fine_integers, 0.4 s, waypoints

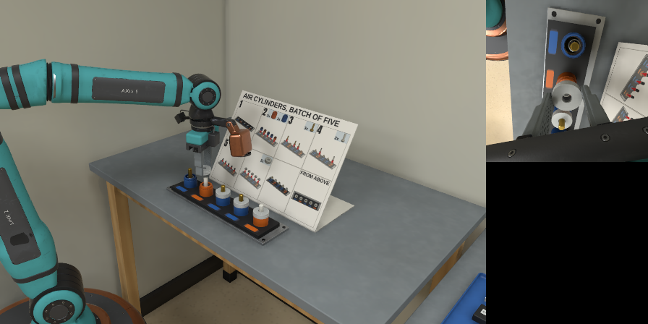R 504 10 103, 0 0 -100, 72 69 0, 41. Base. Camera 161 -1068 664, 36 83 -43, 92 -39 1
50412,975,10300,-12326,-28861,-29,4104,0,0,0

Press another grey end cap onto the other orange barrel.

50668,243,9932,-12317,-28904,64,3195,-4,7,-1
